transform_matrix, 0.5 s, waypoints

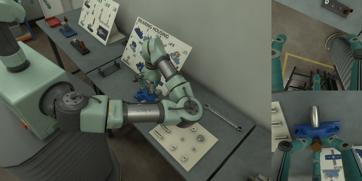R 427 -244 124, 0 0 -100, 73 68 0, 27, tips 0 -22 146, 18 10 146, -19 10 147. L 379 555 324, 0 0 -100, 65 -76 0, 142, tips 0 82 147, 71 -41 147, -71 -41 147. Base. Camera -93 -565 792, 52 41 -75, 62 -78 0
right matrix: -0.684 0.729 0.001 0.427 0.729 0.684 -0.004 -0.244 -0.004 -0.002 -1.000 0.124; gripper: 0.027; thumb: 0.000 -0.022 0.146; index: 0.018 0.010 0.146; middle: -0.019 0.010 0.147
left matrix: 0.760 0.650 -0.001 0.379 0.650 -0.760 -0.003 0.555 -0.003 0.001 -1.000 0.324; gripper: 0.142; thumb: 0.000 0.082 0.147; index: 0.071 -0.041 0.147; middle: -0.071 -0.041 0.147
base: 0.000 0.000 0.000

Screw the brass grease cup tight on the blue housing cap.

right matrix: -0.997 -0.075 0.003 0.427 -0.075 0.997 -0.004 -0.244 -0.003 -0.005 -1.000 0.123; gripper: 0.034; thumb: 0.000 -0.025 0.146; index: 0.021 0.012 0.146; middle: -0.022 0.012 0.147
